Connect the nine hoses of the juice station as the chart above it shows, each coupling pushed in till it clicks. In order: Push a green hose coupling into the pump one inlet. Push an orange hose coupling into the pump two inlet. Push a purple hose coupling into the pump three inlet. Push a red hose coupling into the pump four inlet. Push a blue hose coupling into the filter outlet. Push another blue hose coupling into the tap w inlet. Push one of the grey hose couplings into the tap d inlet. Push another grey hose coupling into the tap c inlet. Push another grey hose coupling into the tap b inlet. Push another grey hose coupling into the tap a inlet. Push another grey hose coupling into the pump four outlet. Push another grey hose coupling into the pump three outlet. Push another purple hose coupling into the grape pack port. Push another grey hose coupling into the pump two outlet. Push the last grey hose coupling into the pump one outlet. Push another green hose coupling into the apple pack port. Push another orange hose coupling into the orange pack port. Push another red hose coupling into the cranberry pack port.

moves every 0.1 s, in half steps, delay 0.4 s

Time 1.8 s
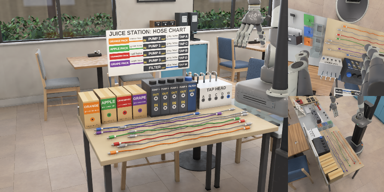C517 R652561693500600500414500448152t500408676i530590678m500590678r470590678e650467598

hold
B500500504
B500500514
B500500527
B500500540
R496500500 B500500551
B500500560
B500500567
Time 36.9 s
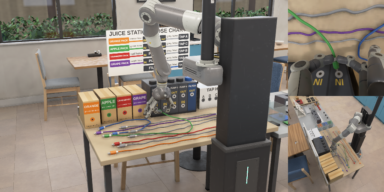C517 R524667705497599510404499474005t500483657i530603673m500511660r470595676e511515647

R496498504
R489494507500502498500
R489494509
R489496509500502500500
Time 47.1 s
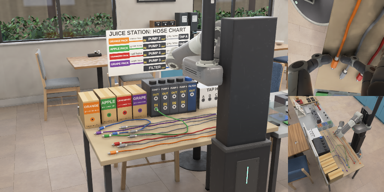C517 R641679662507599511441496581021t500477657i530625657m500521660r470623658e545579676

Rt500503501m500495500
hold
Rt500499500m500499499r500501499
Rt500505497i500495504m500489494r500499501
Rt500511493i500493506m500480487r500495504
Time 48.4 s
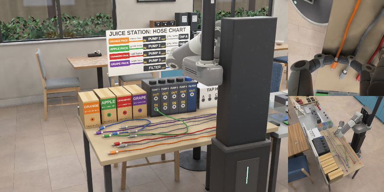C517 R641679662507599512441495581007t500483656i530620661m500513659r470612667e545579676

R504470504i500492505r500494503e487500491
R503454508500498498500t500512494i500492505m500479488r500493504e481500487
R503440518500494500500t500509496i500492505m500484491r500491504e485496491
R502438524500492500500t500508497i500492505m500486493r500493503e487500489
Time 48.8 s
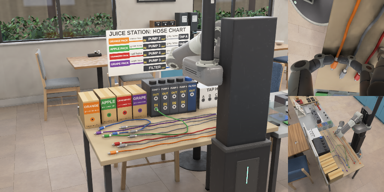C517 R641677662507599511441495581006t500483656i530614666m500513659r470606671e545578676

R503464516t500509496i500492505m500484491e493506489
R502490504t500512494i500491504m500481488r500498501
Rm500479487
Rt500509496i500494503m500484491r500497501
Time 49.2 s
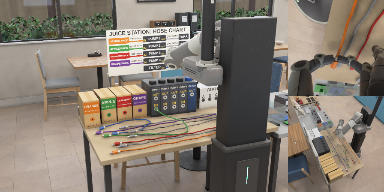C517 R642665666507599512439495579007t500483657i530604672m500514660r470596676e541578674

Rt500507497m500486493r500498500
Ri500498501r500500499
Rm500486492r500502499
hold
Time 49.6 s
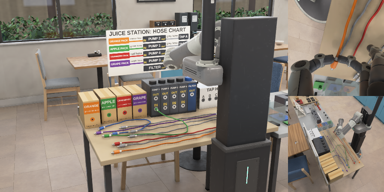C517 R642664666507599512438495578007t500483657i530595676m500514660r470594677e541579673

Rt500508496i500501499
hold
hold
hold
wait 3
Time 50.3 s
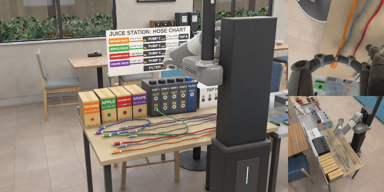C517 R642664666507599512438495578007t500483657i530594676m500514661r470594676e541579673

hold
R494492504
R487484507
R479472515
R472458522
R464444532500502502500
R455434537
R447428536498500500500t500510495i500501500m500483490r500501500e446436472
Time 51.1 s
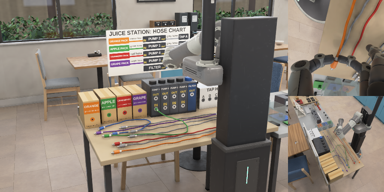C517 R640662667507599512438495578007t500483657i530594676m500514661r470594676e538575673

R441430536498498500500t500511494m500480488e443438462
R433436535498494502500t500513493m500478486e443438456
R430442533496488502500t500514492m500476484
R420448530496484502500t500516491m500473482
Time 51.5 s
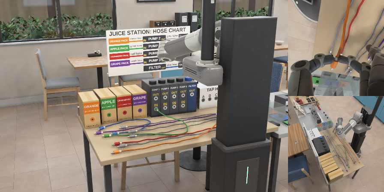C517 R631649675507599512439495579007t500483657i530594676m500514661r470594676e527562669

R412456528494480502500t500517490m500472481
R408460526494478502500e451454424
R408462526494478504500e459464427
R410468522494476502500e467464432
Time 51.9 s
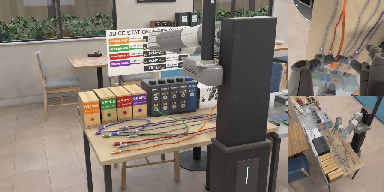C517 R618636681506599510435496576006t500484657i530595676m500514661r470595676e517552661

R412476520492474501500
R415486516490472501500t500515491i500499500m500474483r500499500e480472444
R419494518490472499500t500512493i500497501m500479487r500496501e484486449
R425506517488472499500t500511494m500480488r500497501e489490463
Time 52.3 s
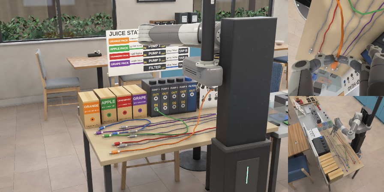C517 R596625688504600506422499563006t500484657i530595676m500513660r470595676e504539640

R431512515488472499500t500508496m500485492e494494476
R443514514490476497500i500501500r500501500e495500480
R455512513492480497500e495502484
R467508508496486500500r500502500e499500492
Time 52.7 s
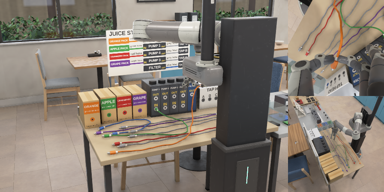C517 R579623691504600501412503547006t500484657i530593677m500513661r470593677e501536630

R480506505498492502500e497500492
hold
hold
R500498500500500500500
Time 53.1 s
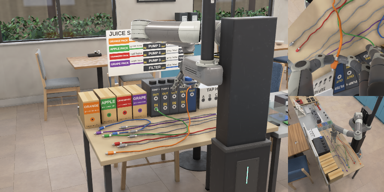C517 R565626694506600494404508528006t500484657i530594677m500514661r470593677e499536624

hold
hold
Re505462510
Re511424519
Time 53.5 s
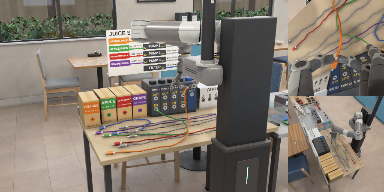C517 R563626695506600493404508526006t500484657i530594677m500514661r470594677e499536624

R502500500t500509495i500501500m500484490r500500499e516414523
Rt500511494m500481488e522414526
Rt500512493m500478486e526416524
Rt500514492m500476484e530420524
Rt500515491m500474482e534422524
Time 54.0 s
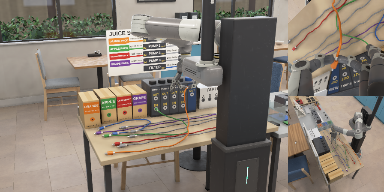C517 R563626695506600493404508526006t500484657i530594677m500514661r470594677e501523627

Rt500517490m500472480e538426527
Re542430527
Re546436527
Re548440527
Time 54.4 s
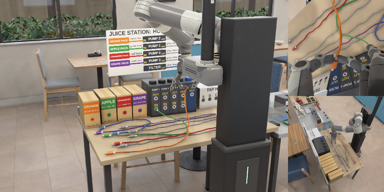C517 R563627695506600493404508526006t500484657i530595677m500513661r470594676e508505633

Rt500515491i500499500m500474482e550444528
Rt500517490m500471480e550448528
Rt500516491m500473482r500499501e550454528
Rt500513492i500499500m500477485e552458528
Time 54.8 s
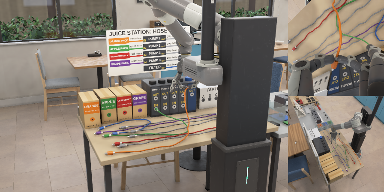C517 R563627695506600493404508526005t500484657i530595677m500513661r470594676e518491640

Rt500511494m500480488e552464526
Rt500508496m500484491r500498501e550468524
Rm500485491r500499500e548472523
Ri500501500r500501500e547476521
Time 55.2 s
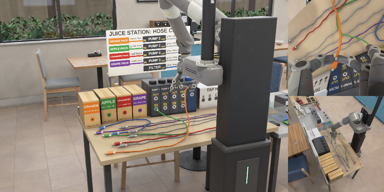C517 R564627695506600493404508526005t500484658i530593677m500513661r470594676e530480646

Re545478521
R500498498498500500500e545482519
Re543484519
R500500500e541486519
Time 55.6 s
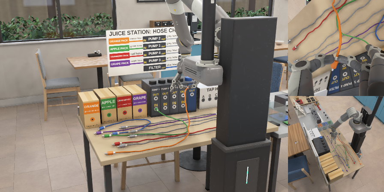C517 R564627695506600493404508526006t500484658i530593677m500514662r470592677e538475650

Re541488519
Re539490515
Re537490515
Re537490515
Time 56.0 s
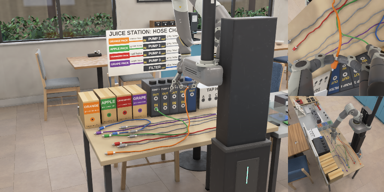C517 R563626695507600493404508526006t500484658i530594677m500514662r470594677e548471654

Re537492515
Re535494512
Re535494512
hold
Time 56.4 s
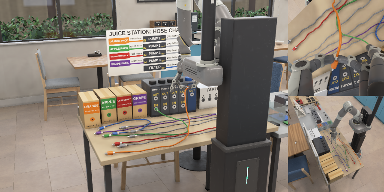C517 R563626695507600493404508526006t500484658i530594677m500514662r470594677e556469657

hold
Re506498502
hold
hold
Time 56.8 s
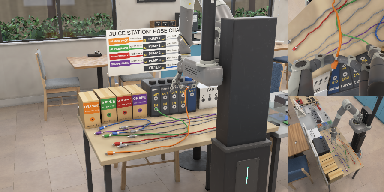C517 R563626695507600493404508526006t500484658i530594677m500514662r470594677e564467661

R496504502502496500500
R490512503502492502500
R482522505504488502500
R477532506506482504500t500509495i500501499m500483490r500500499
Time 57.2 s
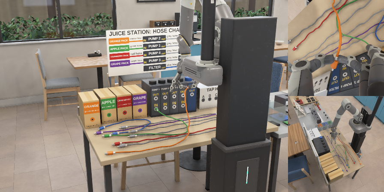C517 R563626695507600493404508526006t500484658i530594677m500514662r470594677e565467661

R470544506508476507500
R464552505508470507500t500511494m500480488
R460556505509468509500t500513493m500478486
R459558507509466511500t500514492m500475484
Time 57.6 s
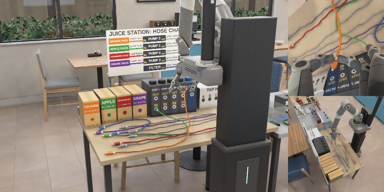C517 R560630696506600495402506519006t500484658i530594677m500514662r470594677e563470664

R461558509509466511500t500516490m500473481
R463556511507466511500t500517489m500471479
R461556511507468513500
R461556511505470512500
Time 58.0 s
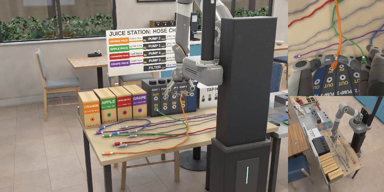C517 R552642697501600502400501496006t500484658i530594676m500514661r470594676e561479672

R465552516505474510500
R468546522505478508500
R476538526504486506500
R484530529502492504500
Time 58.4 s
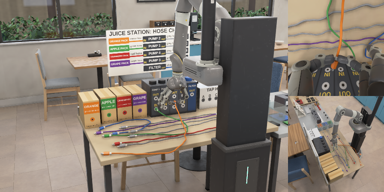C517 R543655700492599506405494471005t500484658i530594676m500513661r470594676e562491681

R488522527500496502500
R490516521500498502500t500514492i500498501m500475484r500499501
R495510514t500511494i500495502m500480488r500495502
R497504510t500508496i500496502m500485491r500496502
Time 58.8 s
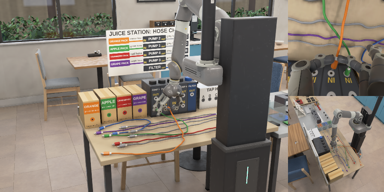C517 R537664704486599507410490458005t500484658i530594676m500513661r470594676e563499685

R498500506i500499501r500499501
Ri500502499r500502499
R500500500
hold
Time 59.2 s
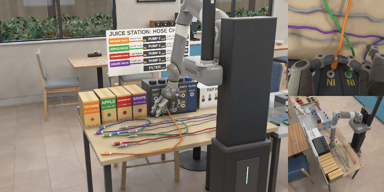C517 R535668709485599506411489456005t500484658i530592677m500513661r470592677e564504688

hold
R500498504500502500500i500502500r500502500
R501496510500504500500
R499496514500504500500
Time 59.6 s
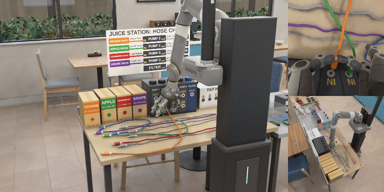C517 R535668709485599506411489456006t500484658i530592677m500513662r470592677e564505688

R497500512
R495502510
R495502508
R497502508
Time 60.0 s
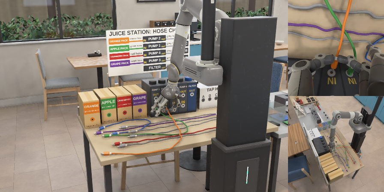C517 R535668710485599507410489457006t500484658i530595676m500513662r470595676e565504688

R499500508
R499498508504498500500
R499494508506496502500t500509495m500483490
R501492510508494505500t500511494m500480488
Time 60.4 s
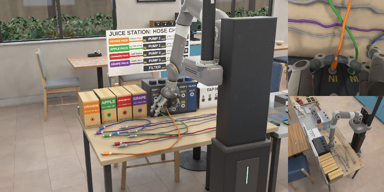C517 R534668713485599507410489458006t500484658i530595677m500513662r470595677e565505688

R503492510510492505500t500513493m500478486
R501494510508494505500t500515491m500475483
R501494508506496502500t500516490m500473482
Rt500518488m500471479
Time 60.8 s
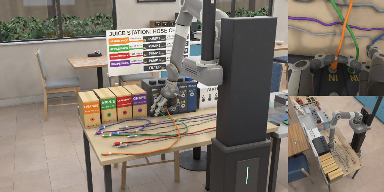C517 R534667714484598509411489456006t500484658i530595677m500513662r470595677e566505689

hold
hold
R497496508
R495496510
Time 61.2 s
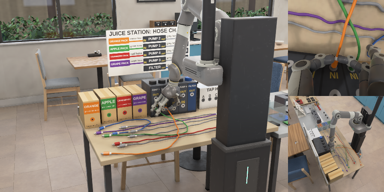C517 R535667715481598512413490452006t500484658i530595677m500513661r470595677e566504689

R495496514
R493496516
R493494518
R493494520
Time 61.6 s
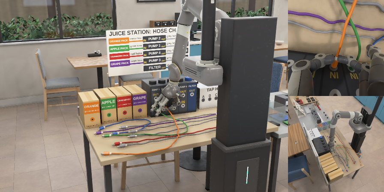C517 R535667715482598512413490452005t500484658i530595677m500513661r470595677e566504689

R492494522
R493496518
hold
hold
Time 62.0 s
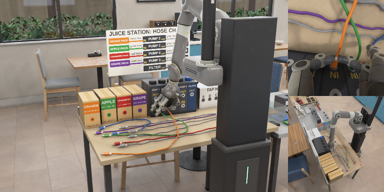C517 R534667716482598512413490452005t500484658i530595677m500513661r470595677e566505689

R495496510
R498496504t500517489i500500499r500500499
Rt500511492i500508496m500479486r500508496
R498496504t500499497i500520489m500496494r500517491
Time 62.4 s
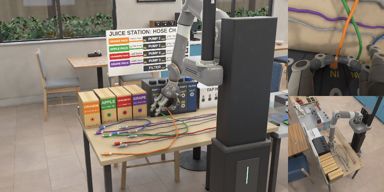C517 R534667716482598512413490452005t500484658i530595677m500513661r470595677e566505689

Rt500491500i500527483m500509498r500522487
Rt500490500i500520486m500511499r500518488
Rt500490501m500511501r500513490
Rt500495501i500505496m500505501r500508493
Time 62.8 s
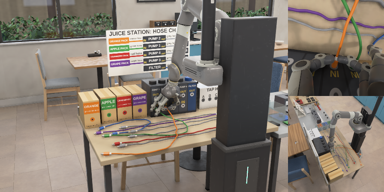C517 R534667716481597513413490452006t500483658i530604672m500513661r470603673e566505689

Rt500499500m500501500
Rm500499500
hold
hold
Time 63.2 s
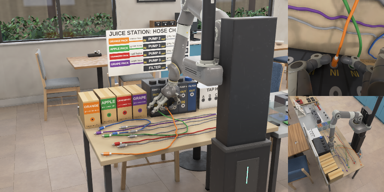C517 R534666717481597513413490451027t500474658i530623659m500524660r470622659e566504689

R502494498
R502488496
R507480492
R511472487
R516462477
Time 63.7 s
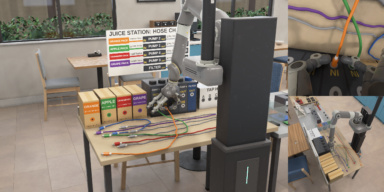C517 R534666717481597513413490451026t500474658i530625657m500524660r470624657e566504689

R522456471500502500500
R534456470500508500500
R546458475498514500500
R557460488498520498500
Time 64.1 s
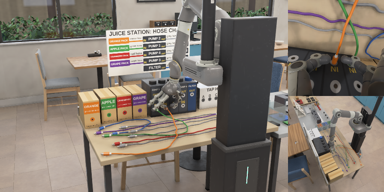C517 R536660714481597513413490451026t500474658i530625657m500524660r470624657e568497686

R566462499498526498500
R572466503498530498500
R576470505496534498500
R576478507496536498500
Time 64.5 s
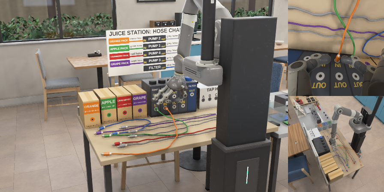C517 R544651709482597515410490458026t500474658i530625657m500524660r470624657e571489683

R574486507496536498500
R572494501496534498500
R572500499498536496500
R570506497498536498500
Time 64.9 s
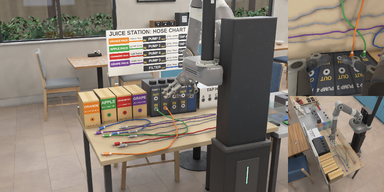C517 R563644710488598517402491485026t500474658i530625657m500524660r470624657e582480678

R571510495498534498500
R570512499496534498500
R568510505496534498500
R566514509498534498500
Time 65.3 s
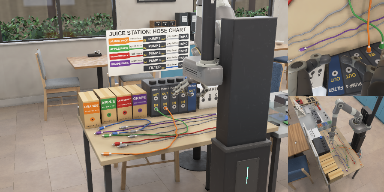C517 R577643710494598517401492509026t500474658i530625657m500524660r470624657e586479678

R565520511498532500500
R567528515498528500500
R567532517498524500500
R563540518498522500500
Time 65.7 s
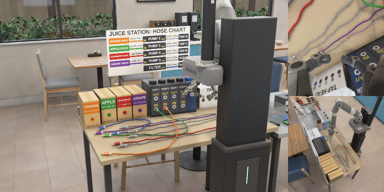C517 R592646710499599516407493536026t500474658i530625657m500524660r470624657e592480680

R557544522498518500500
R546540529498514498500
R532532534500510498500
R511522541500506500500
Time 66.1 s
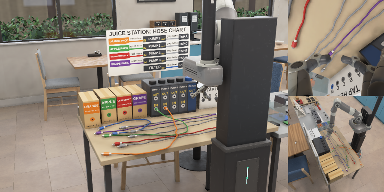C517 R607652713502599514416494555026t500474658i530625657m500524660r470624657e601486683

R499512542500504500500
R496504528
R497500510
hold
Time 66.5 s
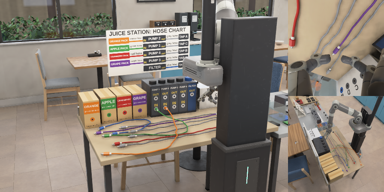C517 R616661720504599512422495563026t500474658i530625657m500524660r470624657e607495688

Rr500503498
R500502502500502500500
R500514494500508500500r500503497
R501528488500514500500r500500499
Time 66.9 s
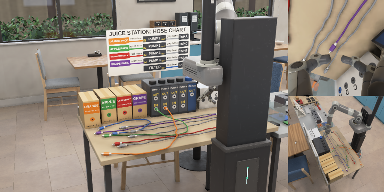C517 R615662724504599513423495563026t500474658i530625657m500524660r470623659e606498689

R501546486498518500500r500503497
R499558488500520498500r500503497
R499556492500514498500r500503497
R496548498500508500500r500503497
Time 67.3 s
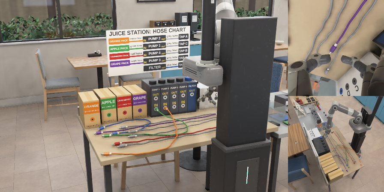C517 R616665723504599513426495567026t500474658i530625657m500524660r470622660e606501691

R496534504r500503497
R495520508r500503497
R497508508
Rm500497501r500505495
